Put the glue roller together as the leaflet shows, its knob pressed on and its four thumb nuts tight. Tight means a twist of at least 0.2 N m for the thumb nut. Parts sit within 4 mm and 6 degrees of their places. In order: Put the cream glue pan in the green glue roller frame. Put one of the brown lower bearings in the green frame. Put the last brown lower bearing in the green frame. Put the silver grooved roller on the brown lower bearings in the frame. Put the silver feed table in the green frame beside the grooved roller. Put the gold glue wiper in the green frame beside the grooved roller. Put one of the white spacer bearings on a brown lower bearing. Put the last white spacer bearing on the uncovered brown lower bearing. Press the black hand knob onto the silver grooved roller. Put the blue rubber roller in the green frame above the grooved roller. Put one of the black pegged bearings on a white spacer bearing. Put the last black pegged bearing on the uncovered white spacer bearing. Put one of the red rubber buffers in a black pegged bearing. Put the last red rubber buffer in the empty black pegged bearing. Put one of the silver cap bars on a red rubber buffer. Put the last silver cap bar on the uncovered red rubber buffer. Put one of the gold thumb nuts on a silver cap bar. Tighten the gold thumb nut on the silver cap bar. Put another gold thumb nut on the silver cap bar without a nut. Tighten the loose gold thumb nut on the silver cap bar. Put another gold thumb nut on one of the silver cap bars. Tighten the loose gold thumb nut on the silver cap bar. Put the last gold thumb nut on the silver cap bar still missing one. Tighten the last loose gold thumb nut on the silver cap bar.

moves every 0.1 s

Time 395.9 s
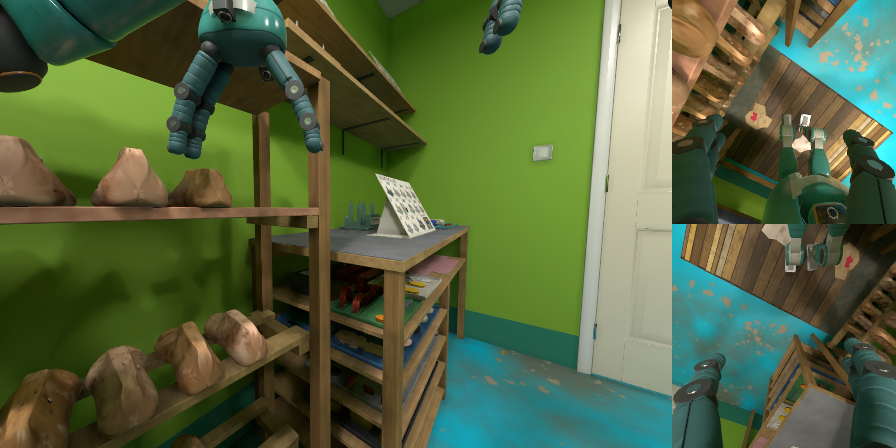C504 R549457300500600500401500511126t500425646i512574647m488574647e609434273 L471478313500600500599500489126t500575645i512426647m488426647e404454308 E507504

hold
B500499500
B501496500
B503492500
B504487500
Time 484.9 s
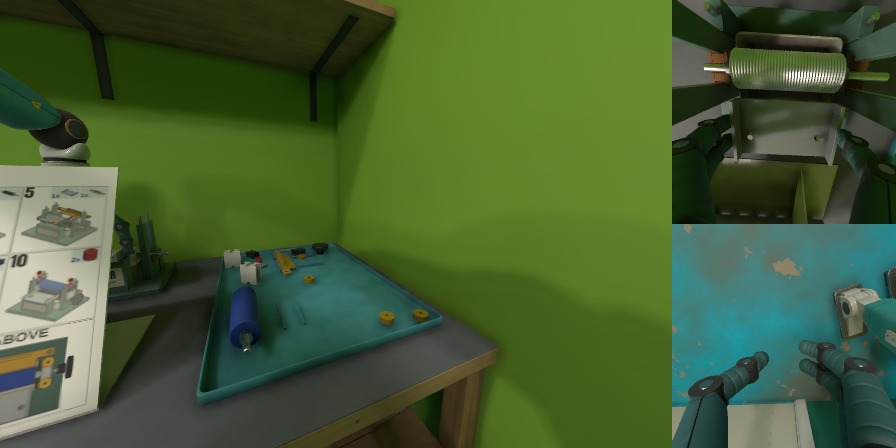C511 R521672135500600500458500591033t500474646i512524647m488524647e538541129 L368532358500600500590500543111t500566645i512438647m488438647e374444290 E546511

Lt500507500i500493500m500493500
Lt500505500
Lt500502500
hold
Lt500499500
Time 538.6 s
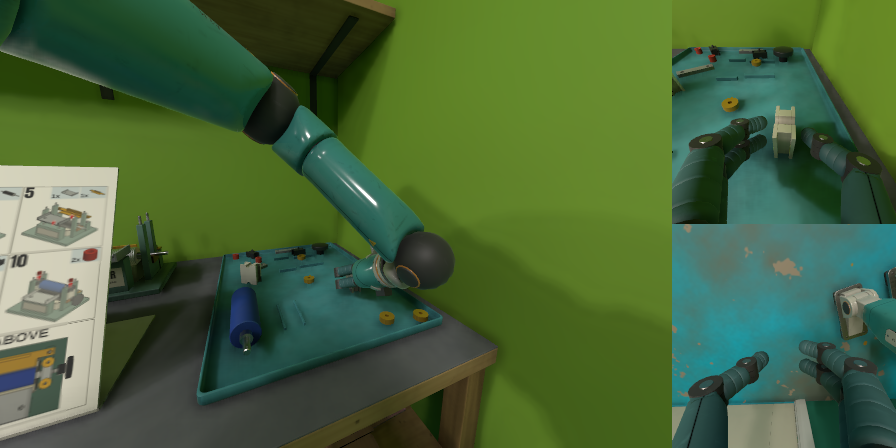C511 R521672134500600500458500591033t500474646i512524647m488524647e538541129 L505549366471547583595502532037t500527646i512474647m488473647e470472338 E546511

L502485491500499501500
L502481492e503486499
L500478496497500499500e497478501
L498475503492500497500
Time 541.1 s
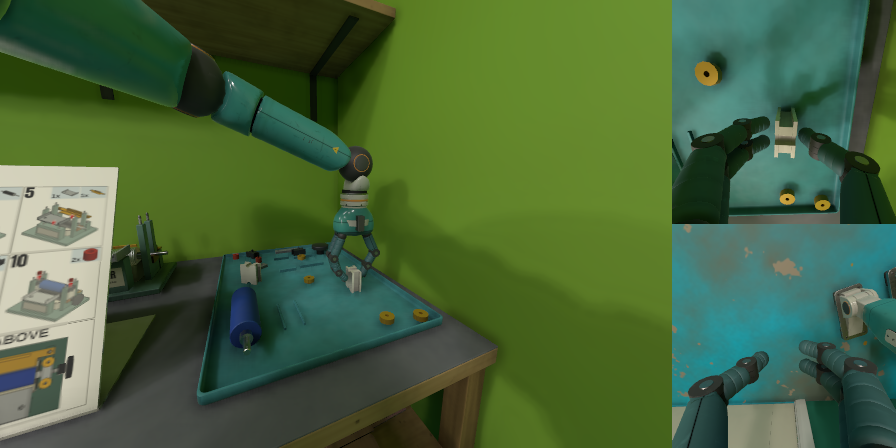C511 R521672135500600500458500591033t500474646i512524647m488524647e538541129 L504547370499600499595501530031t500525645i512476646m488477646e441461341 E546511

Lm500499500
hold
Lt500497500i500504500m500504500
Lt500496500m500505500
Lt500496500i500504500
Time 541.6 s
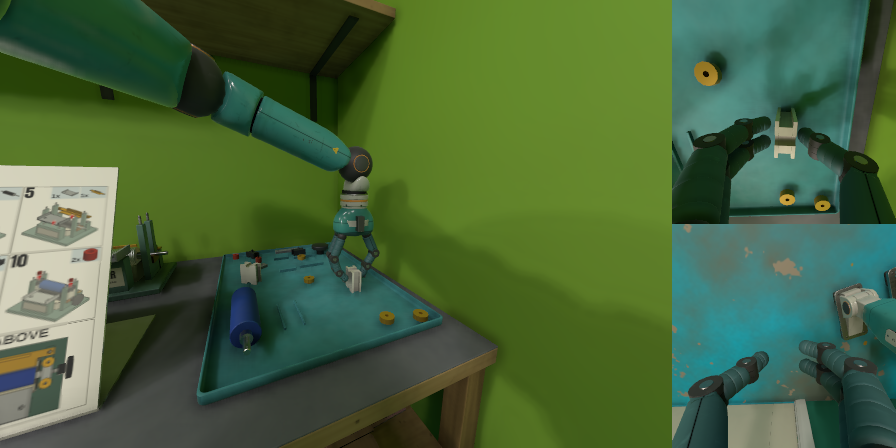C511 R521672134500600500458500591033t500474646i512524647m488524647e538541129 L504547370499600499595501530029t500524645i512478646m488478647e441461341 E546511

Lt500496500i500504500m500505500
Lt500496500i500504500m500505500
Lt500496500i500504500m500505500
Lt500501500i500504500m500501500
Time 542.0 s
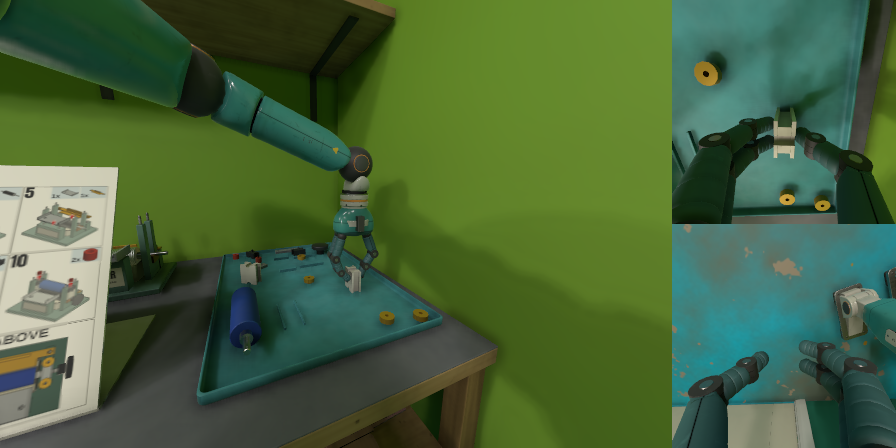C511 R521672134500600500458500591033t500474646i512524647m488524647e538541129 L504547370499600499595501530019t500519645i512482647m488483647e441461341 E546511

Lt500495499i500503499m500504499
Lt500483493i500511495m500513495
Lt500473487i500519492m500520491
Lt500471484i500521490m500523489
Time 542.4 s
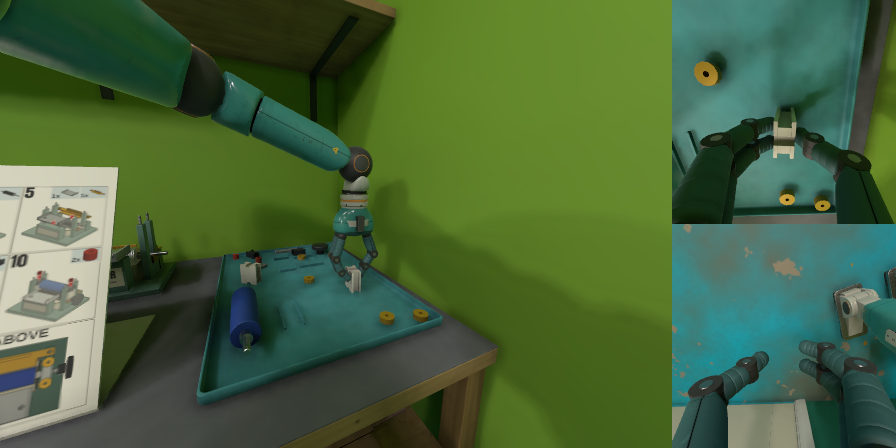C511 R521672134500600500458500591033t500474646i512524647m488524647e538541129 L504547370500600499595501530016t500517645i512484646m488485646e441461341 E546511

Lt500472485i500522490m500524489
hold
hold
L500498500
L500490500
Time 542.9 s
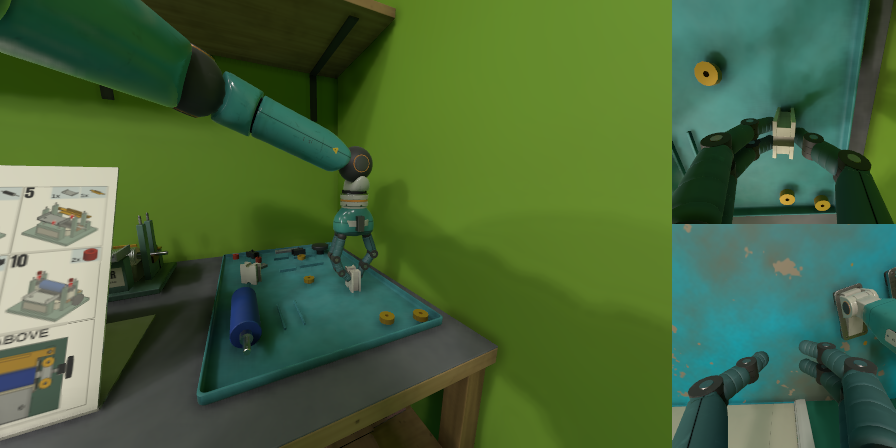C511 R521672134500600500458500591033t500474646i512524647m488524647e538541129 L504547370499600499595501530015t500516644i512484646m488485646e441461341 E546511

L500479499
L497470498
L491466499
L477469500500499500500
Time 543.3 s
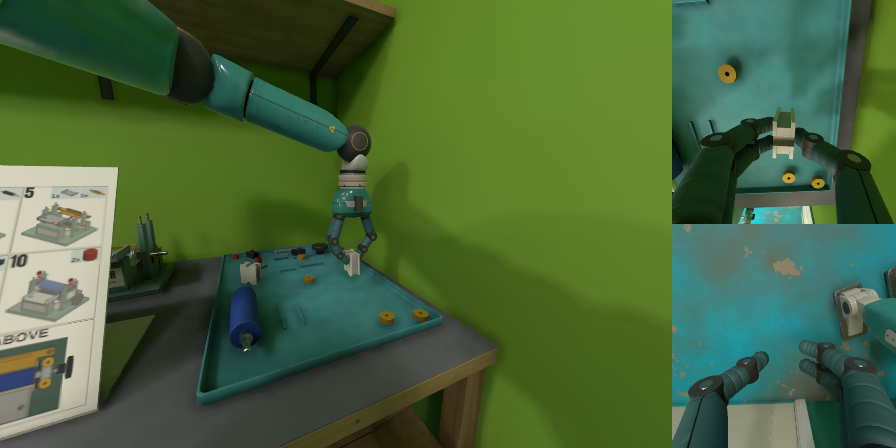C511 R521672135500600500458500591033t500474646i512524647m488524647e538541129 L502535369500600500595500530015t500516644i512484646m488485646e437456340 E546511

L462475501
L449479500500499500500
L442481499500498500500
L439483498
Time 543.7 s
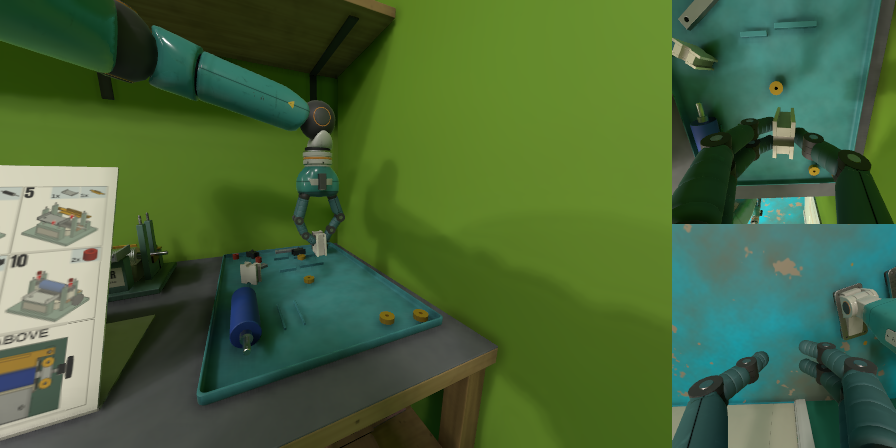C511 R521672134500600500458500591033t500474646i512524647m488524647e538541129 L482525369500600500595500532015t500516644i512484646m488485646e418450335 E546511

L438484498499499500500
L440483499499499500500
L441482501500498501500
L440482500500498501500
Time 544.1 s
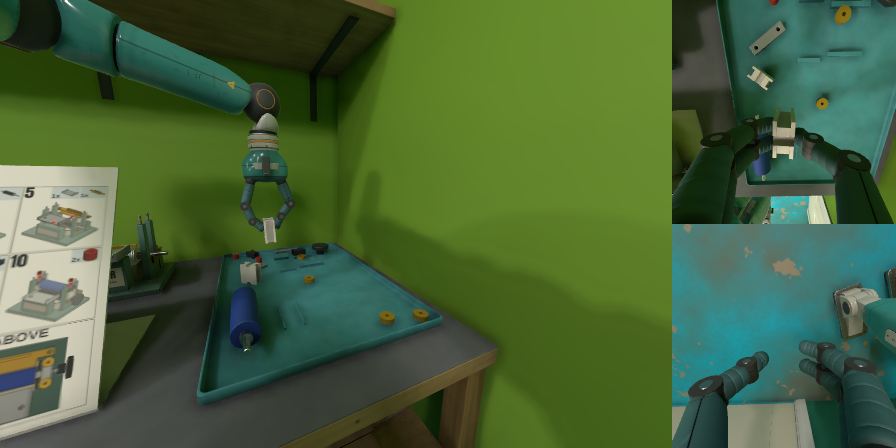C511 R521672134500600500458500591033t500474646i512524647m488524647e538541129 L459519368500600500594500534015t500516644i512484646m488485646e398446322 E546511

L439483499
L438483498499499500500e468499467
L440482498499498500500
L440483499500498500500
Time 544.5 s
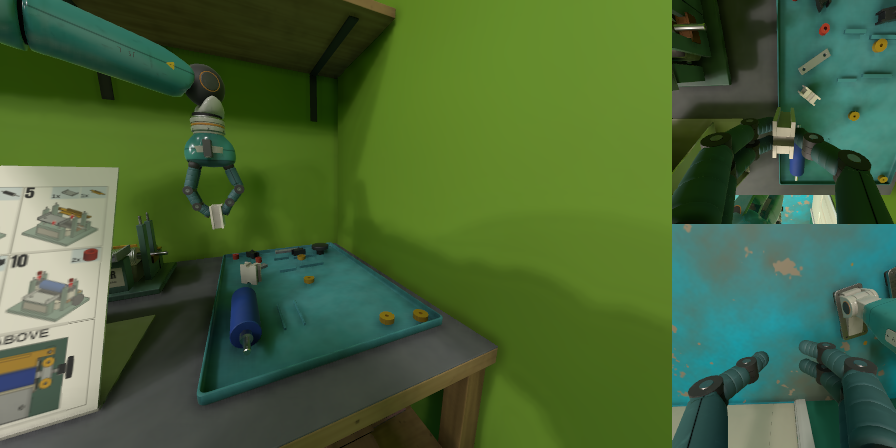C511 R521672135500600500458500591033t500474646i512524647m488524647e538541129 L429510368500600500593500536015t500516644i512484646m488485646e384445308 E546511

L438484501
L438484500500498501500
L438484499e487502478
L437486499500498500500e489503482
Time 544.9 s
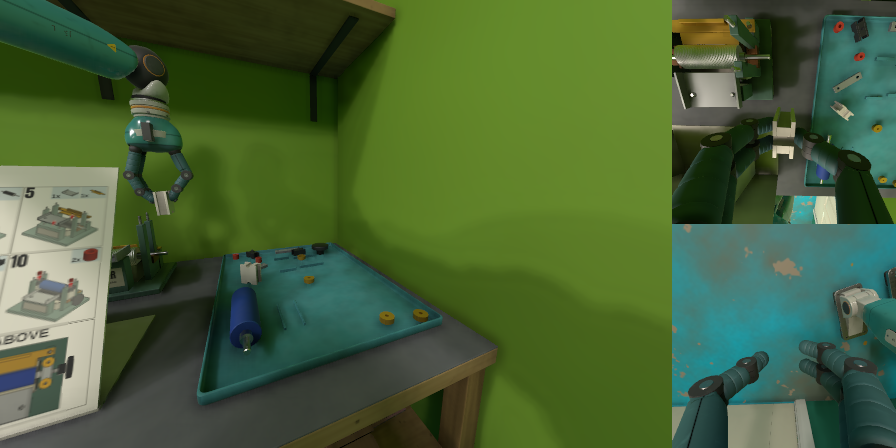C511 R521672135500600500458500591033t500474646i512524647m488524647e538541129 L402503367500600500592500538015t500516644i512484646m488485646e377445296 E546511

L436489499500498500500e492502485
L436492498500498501500e495501490
L437495498e497501494
L436498498500499501500e499502500
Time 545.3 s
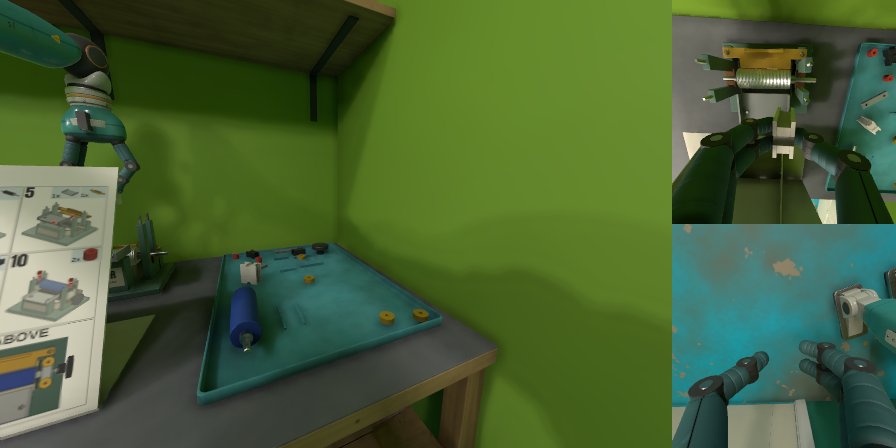C511 R521672134500600500458500591033t500474646i512524647m488524647e538541129 L374499366501600500591500541015t500516644i512484646m488485646e375446292 E546511

L437500498e502503506
L442502499500499501500e505504512
L450503500e506505517
L466507501500499501500
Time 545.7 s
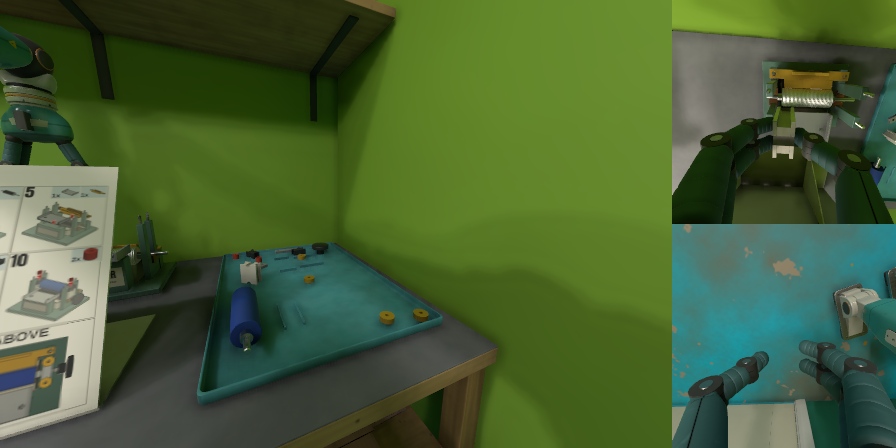C511 R522672135500600500458500591033t500474646i512524647m488524647e538541129 L348500365501600499591500542015t500516644i512484646m488485646e376447297 E546511

L482511501
L493508501
hold
hold
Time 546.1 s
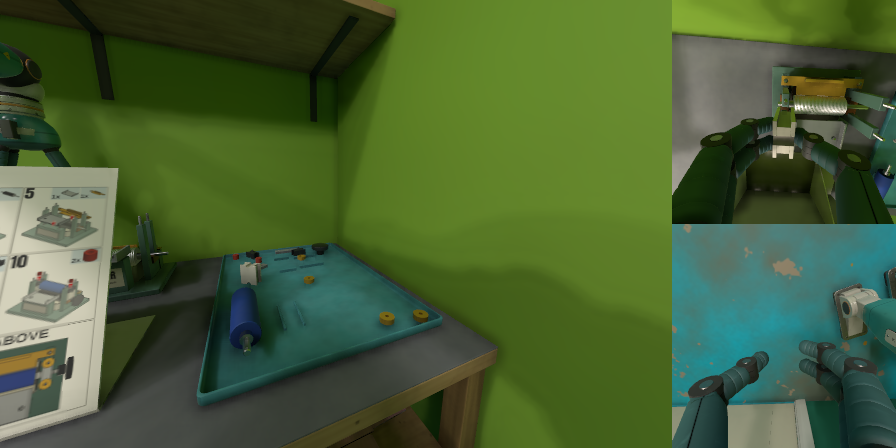C511 R521672135500600500458500591033t500474646i512524647m488524647e538541130 L343503365500600499590500543015t500516644i512484646m488485646e377449299 E546511

hold
hold
L501507498499500502500t500474486m500524488
L502514496498500504500
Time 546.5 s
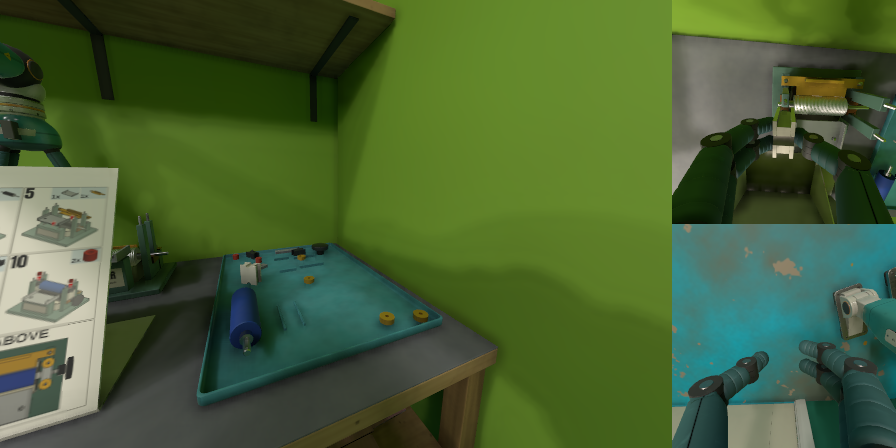C511 R521672134500600500458500591033t500474646i512524647m488524647e538541130 L343504365499600499590502543015t500516644i512484646m488485646e377449298 E546511

L502517497
L501515500
L501509501
hold
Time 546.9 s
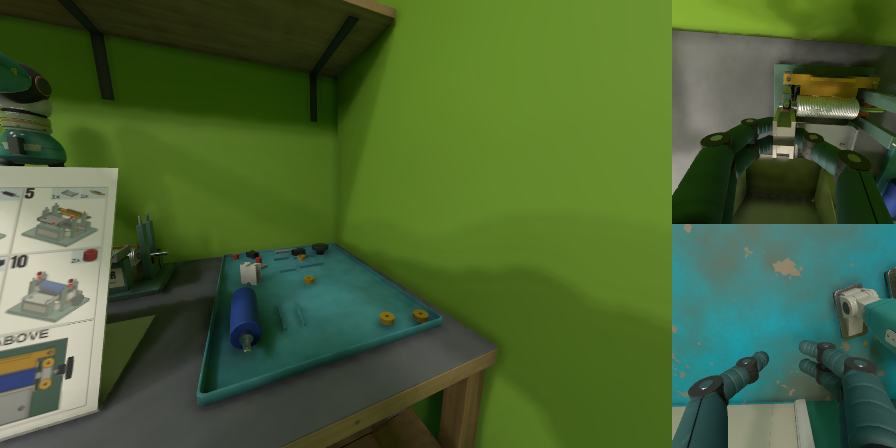C511 R521672134500600500458500591033t500474646i512524647m488524647e538541130 L344511364496600497590504543015t500516644i512484646m488485646e376450297 E546511

hold
hold
L499502499499501500500
L499504499
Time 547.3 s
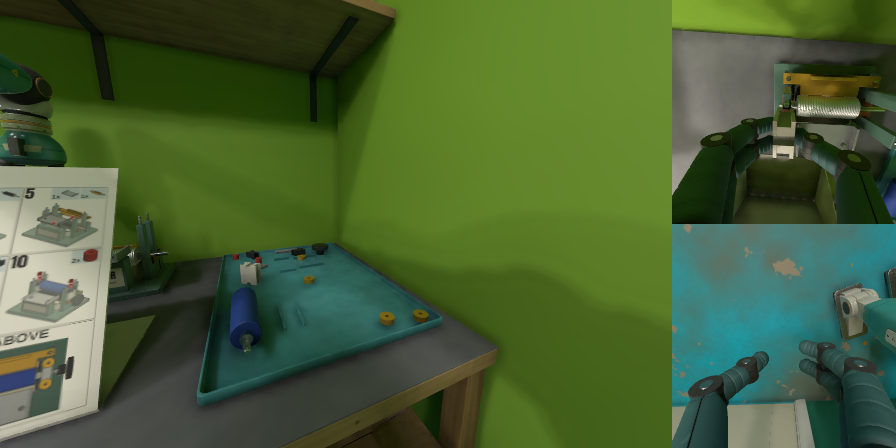C511 R521672135500600500458500591033t500474646i512524647m488524647e538541130 L344511364496600497591505542015t500516644i512484646m488485646e376450297 E546511

L501506500
L501506499
hold
hold
hold
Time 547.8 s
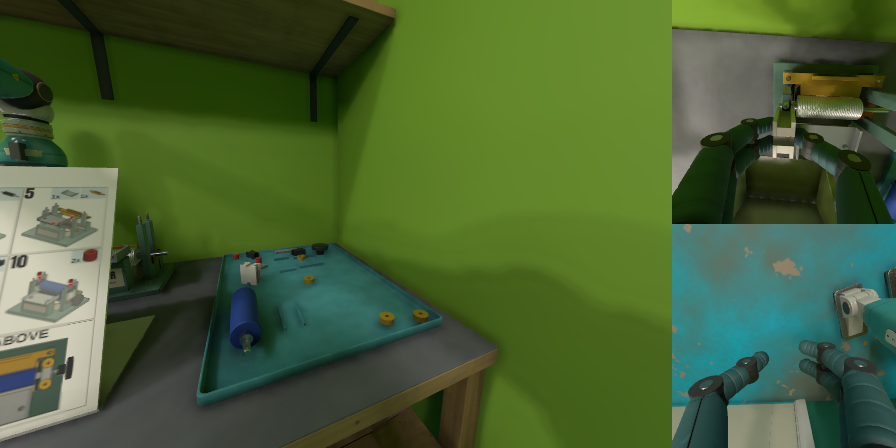C511 R521672134500600500458500591033t500474646i512524647m488524647e538541130 L344513364496600497591505542015t500516644i512484646m488485646e376450297 E546511

L499509500499500500500
L499519501
L499526500499500500500
L499528499499500499500e500512504
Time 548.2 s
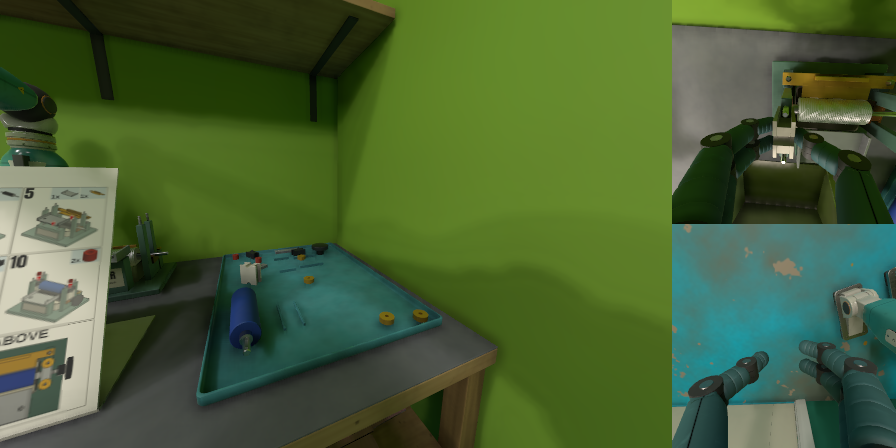C511 R521672134500600500458500591033t500474646i512524647m488524647e538541129 L344520364496600496591505542015t500517644i512484646m488485646e376453299 E546511

L499527499e500513504
L499526499499500500500e501511504
L500519499
L500512499
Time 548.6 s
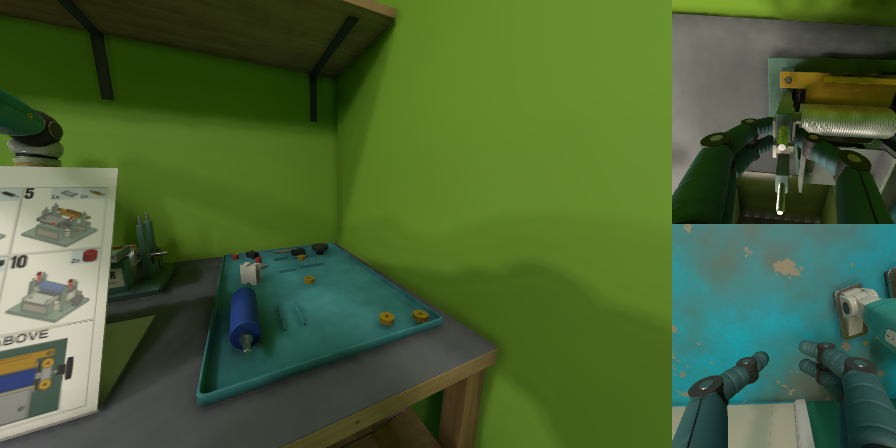C511 R522672134500600500458500591033t500474646i512524647m488524647e538541130 L344531364497600495591505542015t500517644i512484646m488485646e377457301 E546511

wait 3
Lt500486494i500512496m500513495
Lt500501500i500501500m500501500
Lt500501500i500499500m500499500
Lt500502500i500497500m500497500
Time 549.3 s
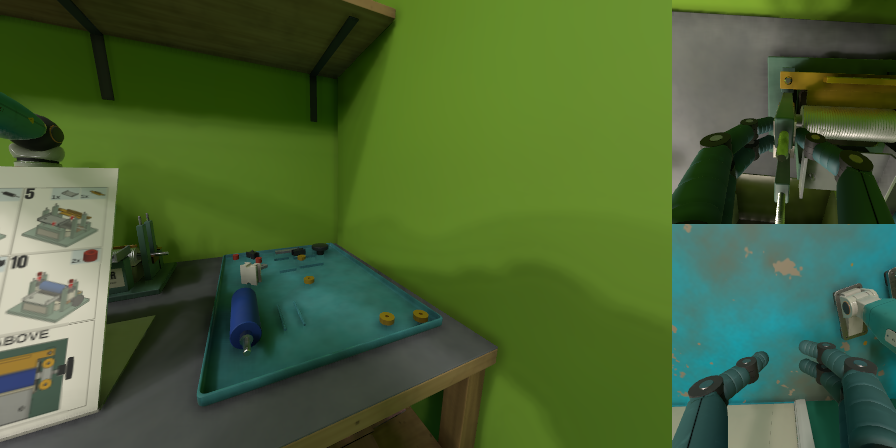C511 R521672134500600500458500591033t500474646i512524647m488524647e538541130 L344532364497600495591505542019t500519645i512483646m488484647e377458301 E546511

Lt500502500i500496500m500496500
Lt500505500i500494500m500493500
Lt500506500
Lt500503500
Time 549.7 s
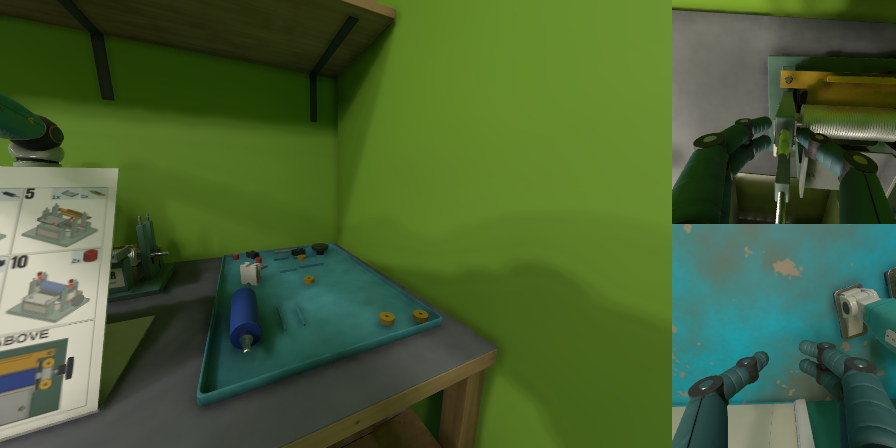C511 R521672134500600500458500591033t500474646i512524647m488524647e538541130 L344532364497600495591505542029t500524645i512478646m488477647e376458301 E546511

Lt500501501
hold
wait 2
L500496500t500501500
L500488501
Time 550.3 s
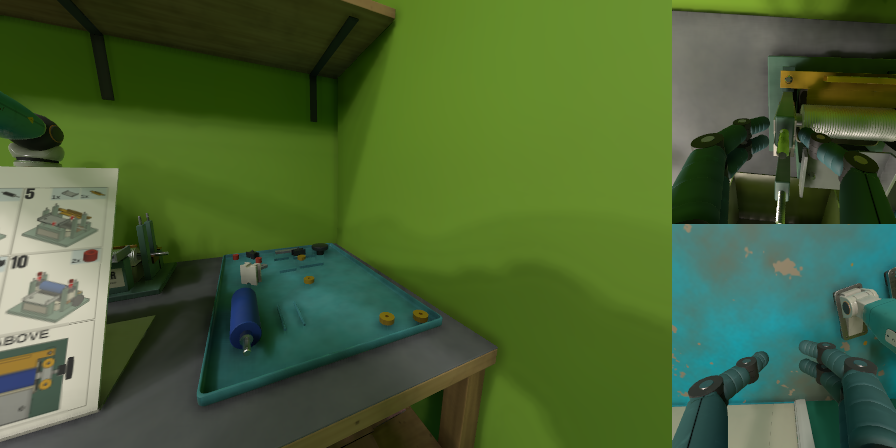C511 R521672134500600500458500591033t500474646i512524647m488524647e538541130 L344531364497600495591505542032t500525646i512476646m488476647e376457301 E546511

L499480501500499500500
L500476501
L502474501
L504474501
